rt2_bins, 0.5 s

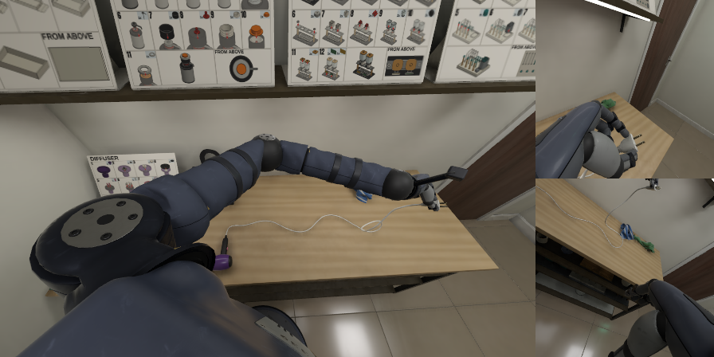R 314 -482 282, 0 0 -100, 87 50 0, 96, tips 15 -12 123, 21 106 124, 4 106 125, -13 107 122, -28 104 102. L 634 -159 411, 16 -74 -65, -98 -20 -1, 11, tips 16 -29 124, 16 -66 125, 7 -45 63, -10 -43 56, -22 -42 50. Base. Head 37 49. Camera 113 47 847, 52 40 -75, 61 -80 0

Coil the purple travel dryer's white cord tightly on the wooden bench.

0 128 128 128 128 128 128 0 128 128 128 128 128 128 128 128 128 128 128 128 128 128 128 93 145 96 152 134 117 255 128 128 128 128 128 128 128 128 128 128 128 128 128 128 128 128 128 128 128 128
